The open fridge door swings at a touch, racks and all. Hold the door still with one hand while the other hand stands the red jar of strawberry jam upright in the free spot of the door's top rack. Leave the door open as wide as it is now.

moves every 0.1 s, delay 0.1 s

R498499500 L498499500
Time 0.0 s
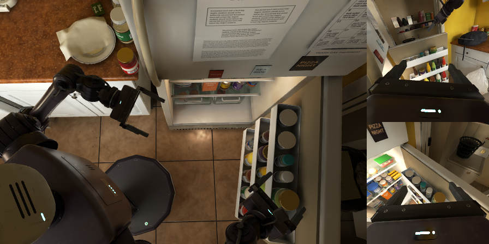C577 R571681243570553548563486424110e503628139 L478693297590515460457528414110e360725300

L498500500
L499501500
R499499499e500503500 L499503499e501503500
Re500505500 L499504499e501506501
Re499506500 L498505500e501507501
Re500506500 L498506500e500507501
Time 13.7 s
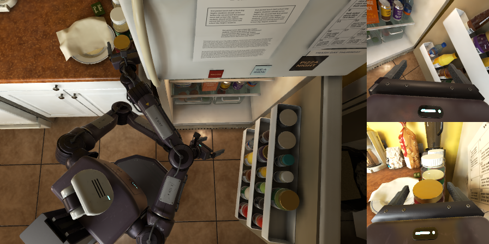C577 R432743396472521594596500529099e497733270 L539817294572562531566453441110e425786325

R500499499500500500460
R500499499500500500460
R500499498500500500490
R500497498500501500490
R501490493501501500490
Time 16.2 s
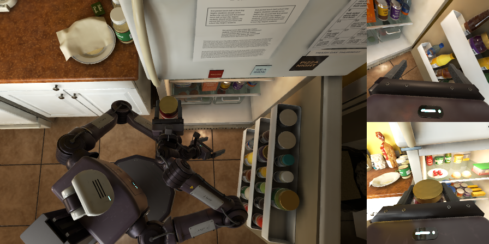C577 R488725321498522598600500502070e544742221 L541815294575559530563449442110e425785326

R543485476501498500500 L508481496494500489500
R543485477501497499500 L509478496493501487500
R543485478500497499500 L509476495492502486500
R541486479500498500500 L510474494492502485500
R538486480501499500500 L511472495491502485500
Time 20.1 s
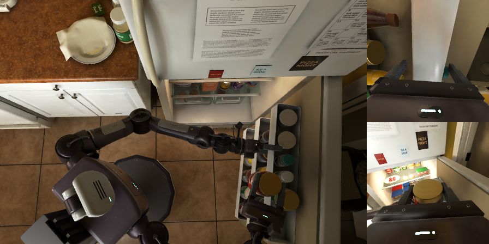C577 R568697252535521591593500464070e513731138 L593754280599500488500400500110e452765312

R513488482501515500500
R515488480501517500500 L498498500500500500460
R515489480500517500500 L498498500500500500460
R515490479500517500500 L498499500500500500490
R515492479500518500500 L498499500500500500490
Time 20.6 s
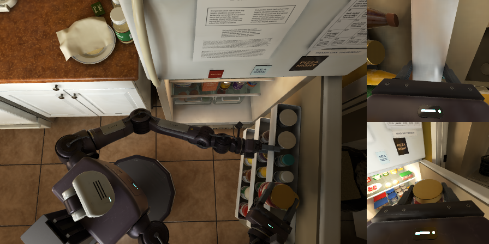C577 R576692242559521578579500439070e511726137 L593753280599500488500400500075e452765312

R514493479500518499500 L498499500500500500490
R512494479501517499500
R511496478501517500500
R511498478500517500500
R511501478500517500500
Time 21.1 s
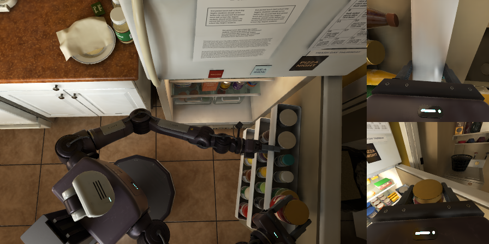C577 R586690229584521550552500414070e504715137 L593753280599500488500400500075e452765311

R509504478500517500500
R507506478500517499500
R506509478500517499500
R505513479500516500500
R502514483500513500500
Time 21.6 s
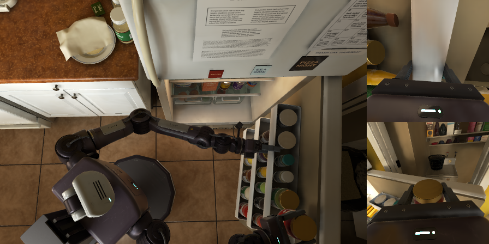C577 R591694218595521524524500403070e500708138 L593753280599500488500400500075e452765311

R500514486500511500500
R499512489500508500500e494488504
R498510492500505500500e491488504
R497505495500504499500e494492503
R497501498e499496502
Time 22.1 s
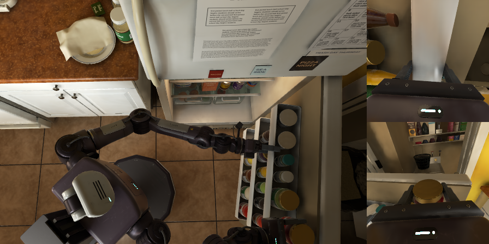C577 R593703210598521505505500400070e496701140 L593753280599500488500400500075e452765311

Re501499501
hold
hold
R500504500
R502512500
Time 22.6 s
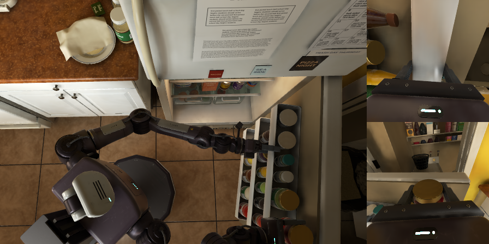C577 R593703210598521504504500400070e496701141 L593753280599500488500400500075e452765311

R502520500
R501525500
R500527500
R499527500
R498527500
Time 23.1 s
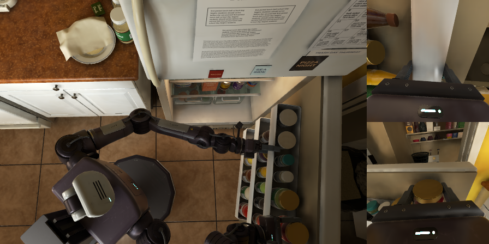C577 R595716210598520504504500400070e498706139 L593753280599500488500400500075e452765312

R497524500
R497521500
R498518500
R498514500
R498510500
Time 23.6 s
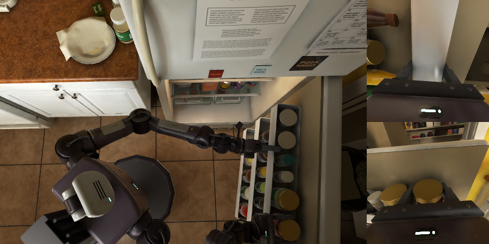C577 R595731210598521504504500400070e499709137 L593753280599500488500400500075e452765312

R497506500500500500500
R497503500
hold
R498500500
hold
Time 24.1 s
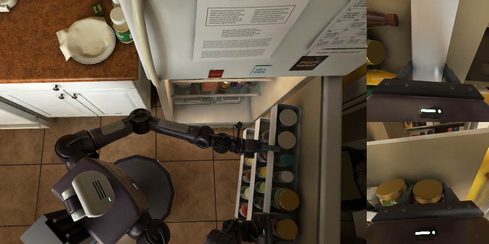C577 R595734210598521504504500400070e498709137 L593753280599500487500400500075e452765311

hold
R499501500500500500513
hold
hold
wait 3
R496494500
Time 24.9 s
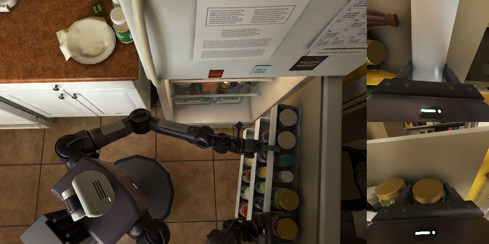C577 R595735210598521504504500400083e499709137 L593753280599500487500400500075e452765311

R493485500
R488474502500499500500
R482464504500498500500
R478461506500497500500
R475464509500495500500
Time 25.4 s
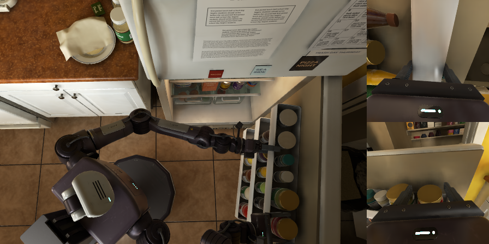C577 R589722211598521506506500400083e495707137 L593753280599500488500400500075e452765311

R476471511500494500500
R478477511500494500500
R483484510500495500500
R488489507500497500500
R492494504500498500500
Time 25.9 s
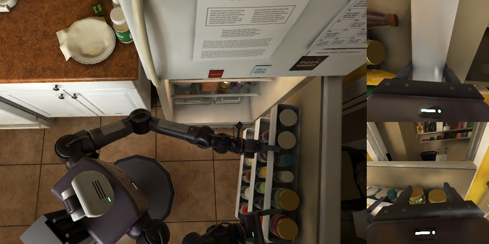C577 R579710216597521515516500401083e492707136 L593753280599500488500400500075e452765311

hold
hold
hold
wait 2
R498499501
hold
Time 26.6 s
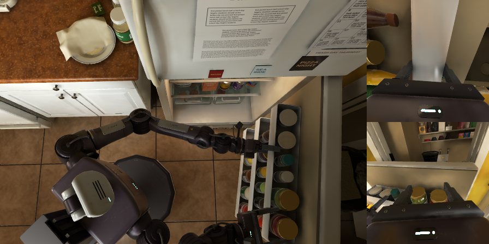C577 R577709217596521517517500402083e491707136 L593753280599500488500400500075e452765311

R499499500
hold
hold
L498499500500500500529
hold
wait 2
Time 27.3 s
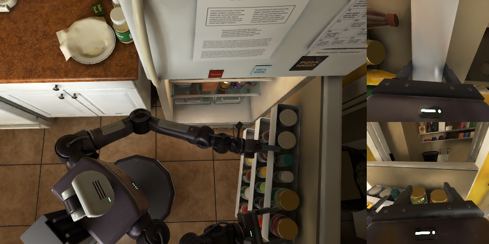C577 R577709217596521517517500401083e491707136 L593753280599500488500400500075e452765311

hold
hold
R498499500 L497498500
L489498501
L480499503
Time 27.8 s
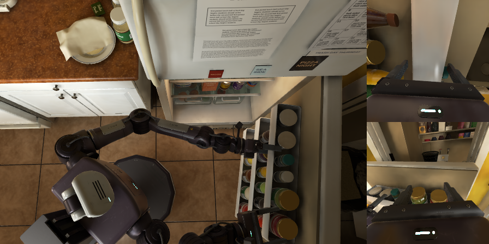C577 R577709217596521517517500401083e491707136 L593753280599500488500400500104e452765312

L469499505
L461499505e475511527
L459499505e473511526
Re499498501 L462498505
L468499504
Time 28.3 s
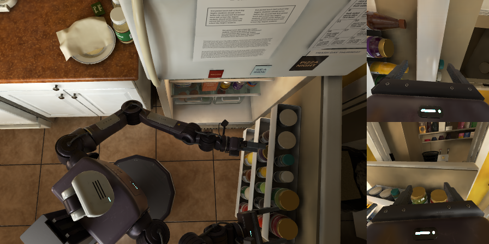C577 R577709217596521517517500402083e491706136 L574753282599500488500400500104e437773326

L474499503
L481499502
L488498502
L494499501
L497499500
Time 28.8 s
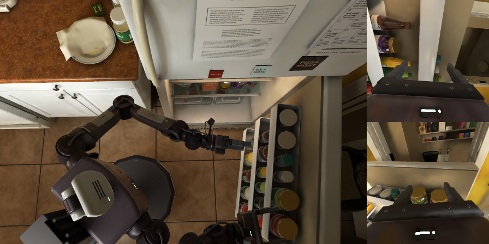C577 R577709217596521517517500402083e491706136 L564753284599500488500400500104e431775330

hold
hold
hold
hold
L499499500
